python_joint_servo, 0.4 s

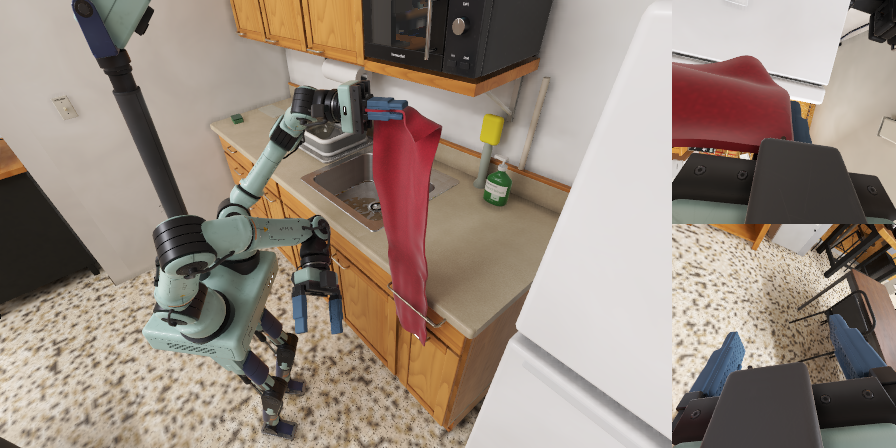R joints -2 21 31 117 -79 105 90, 353 -240 1088, 18 -87 -46, -56 -48 68, 94. L joints 25 34 99 82 68 -45 -33, 509 6 1460, 92 -39 6, -3 8 100, 8. Torso joints 336. Camera 510 -637 1706, -18 76 -63, 98 15 -10
right.servo_j([-0.038, 0.370, 0.537, 2.049, -1.372, 1.835, 1.575])
right.gripper.move(0.094)
left.servo_j([0.437, 0.593, 1.731, 1.438, 1.191, -0.788, -0.584])
left.gripper.move(0.008)
torso.move(0.336)

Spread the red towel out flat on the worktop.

right.servo_j([-0.300, 0.570, 0.331, 2.120, -1.647, 1.804, 1.965])
right.gripper.move(0.085)
left.servo_j([0.249, 0.588, 1.683, 1.171, 1.310, -0.813, -0.800])
left.gripper.move(0.000)
